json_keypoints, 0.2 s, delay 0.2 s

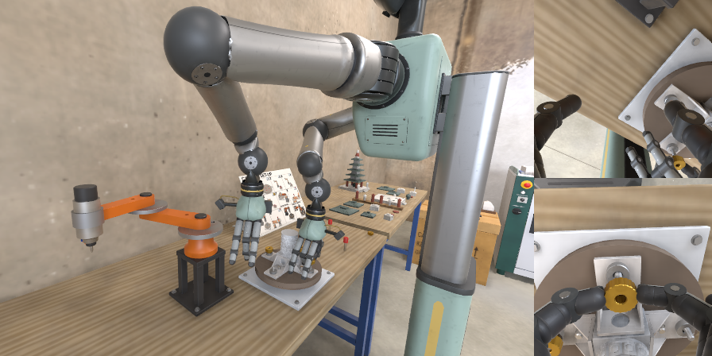R 218 144 88, -1 5 -100, -6 100 5, 22, tips 0 -22 129, 23 88 141, 0 17 130, -23 83 142. L 304 330 180, 0 0 -100, 52 -85 0, 74, tips 0 47 145, 23 -101 131, 0 -45 146, -23 -101 131. Base. Camera -130 804 496, 62 -76 -19, -77 -64 4
{"right": {"points": [218.8, 137.4, 207.4, 219.5, 122.5, 86.5, 216.9, 164.5, 88.7], "thumb": [0.0, -22.4, 128.6], "index": [23.0, 87.7, 140.7], "middle": [0.0, 17.4, 130.4], "ring": [-23.0, 82.8, 142.2]}, "left": {"points": [304.2, 330.2, 299.7, 328.5, 290.3, 179.7, 279.8, 370.2, 179.7], "thumb": [0.0, 46.6, 144.8], "index": [23.0, -100.7, 130.9], "middle": [0.0, -44.7, 146.3], "ring": [-23.0, -100.5, 131.1]}, "base": [0.0, 0.0, 0.000]}

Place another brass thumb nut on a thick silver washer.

{"right": {"points": [218.6, 136.3, 204.5, 218.8, 129.1, 84.0, 217.2, 156.2, 85.4], "thumb": [0.0, -19.7, 127.2], "index": [23.0, 87.4, 140.9], "middle": [0.0, 12.5, 128.2], "ring": [-23.0, 82.5, 142.3]}, "left": {"points": [304.0, 330.4, 299.6, 328.7, 290.0, 179.6, 279.3, 371.0, 179.7], "thumb": [0.0, 47.0, 144.8], "index": [23.0, -103.6, 128.0], "middle": [0.0, -44.1, 146.3], "ring": [-23.0, -102.8, 128.9]}}
